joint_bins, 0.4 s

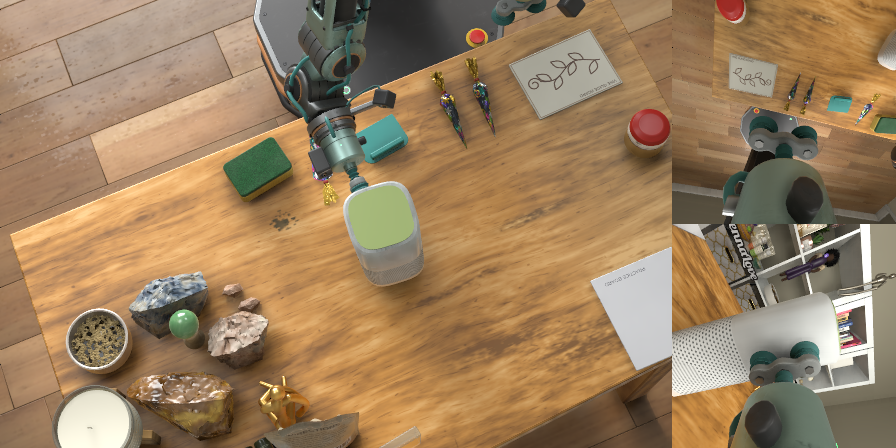R joints 114 -12 -16 107 11 75 -55, 682 -297 959, 100 0 -8, 8 -8 99, 0. L joints 134 -4 48 89 45 -44 5, 530 1 1034, 0 0 -100, 0 -100 0, 40. Torso joints 661. Camera 1210 -466 2412, -33 8 -94, 38 92 -6

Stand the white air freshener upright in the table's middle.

116 130 125 121 134 151 121 0 128 128 128 128 128 128 128 255 128
